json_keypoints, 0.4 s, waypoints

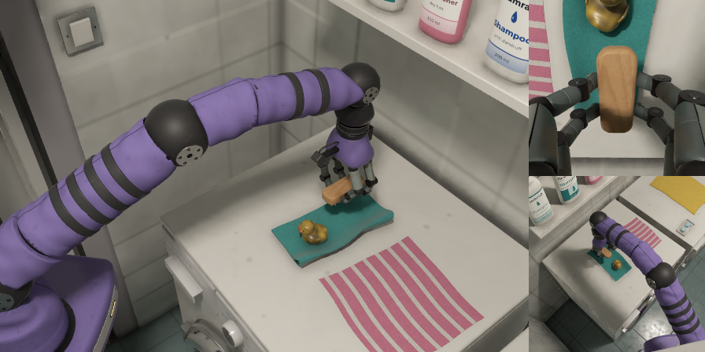R 594 362 96, -1 0 -100, -73 68 0, 31, tips 19 -23 146, 18 24 146, -18 23 146, -18 -24 146. Camera 571 -466 941, -12 70 -71, 99 15 -2
{"arm": {"points": [595.1, 363.0, 215.6, 612.8, 345.2, 95.5, 575.8, 379.6, 95.6], "thumb": [18.8, -22.6, 146.1], "index": [18.4, 23.9, 146.2], "middle": [-18.4, 22.7, 146.0], "ring": [-18.4, -23.9, 146.1]}}

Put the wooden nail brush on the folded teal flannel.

{"arm": {"points": [615.6, 371.3, 165.9, 629.1, 359.0, 46.0, 603.0, 383.2, 45.8], "thumb": [18.7, -8.9, 141.6], "index": [18.4, 4.8, 139.8], "middle": [-18.4, 4.9, 139.3], "ring": [-18.4, -4.9, 139.6]}}
